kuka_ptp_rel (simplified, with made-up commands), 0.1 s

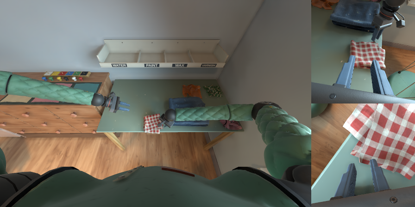R joints 55 41 -100 116 43 -63 -56, 543 -68 798, 13 17 -98, 60 77 21, 27. L joints 102 58 -146 117 8 20 44, 590 210 986, 7 -85 -53, -100 -4 -8, 30. Torso joints 869. Base. Head 0 52. Camera 139 3 1620, 61 0 -79, 0 -100 0

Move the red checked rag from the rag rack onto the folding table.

R: PTP_REL {A1 -0.26, A2 -0.20, A3 -0.07, A4 -0.43, A5 -0.22, A6 0.24, A7 -0.03}
